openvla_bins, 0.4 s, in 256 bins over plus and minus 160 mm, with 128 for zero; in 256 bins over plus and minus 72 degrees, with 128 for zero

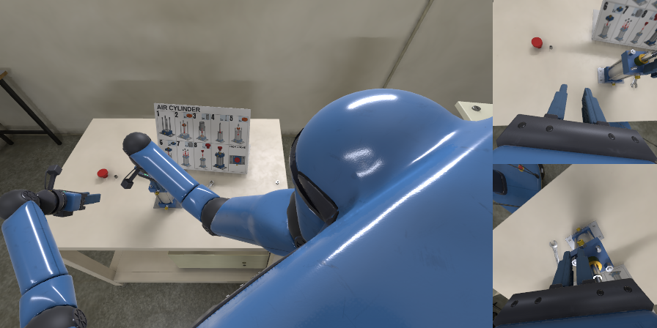R -312 82 832, 1 61 79, -93 -28 23, 12. L -521 112 762, 9 6 99, 99 12 -10, 30. Base. Head -48 52. Camera 876, 0 -61 -79

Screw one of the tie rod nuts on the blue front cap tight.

126 127 129 128 150 156 1 128 128 128 128 128 128 82 128 128 128 128 128
